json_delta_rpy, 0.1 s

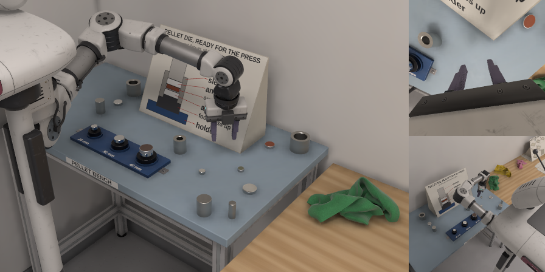R 691 -234 98, 11 12 -99, 73 -69 0, 47. Base. Camera -449 -1058 992, 66 52 -54, 62 -79 0

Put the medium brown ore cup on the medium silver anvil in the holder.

{"arm": {"position": {"x": 15.1, "y": -9.7, "z": 0.0}, "rotation": {"roll": 0.4, "pitch": -0.3, "yaw": 3.8}}}
